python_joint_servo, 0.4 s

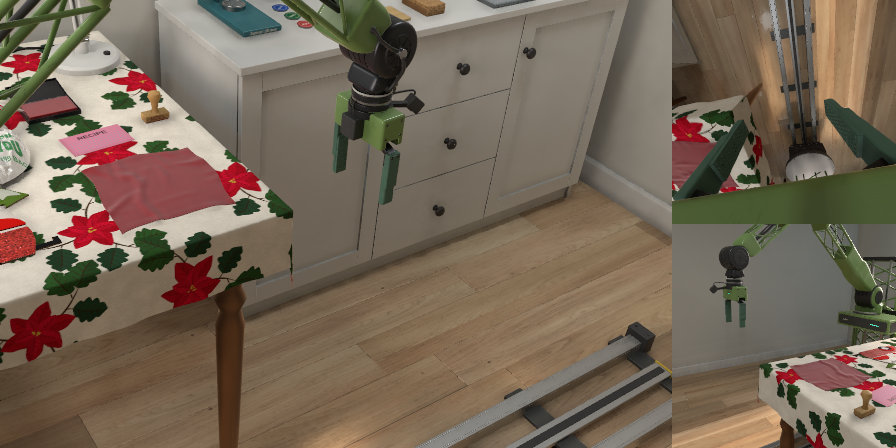R joints -1 48 81 0 51 1, 989 10 898, 0 0 -100, 0 -100 0, 104. Torso joints 580. Camera 139 -845 1645, 56 60 -57, 76 -64 8
arm.servo_j([-0.011, 0.830, 1.415, 0.002, 0.897, 0.010])
arm.gripper.move(0.104)
torso.move(0.580)

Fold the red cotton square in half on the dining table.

arm.servo_j([-0.012, 0.831, 1.414, 0.000, 0.897, 0.012])
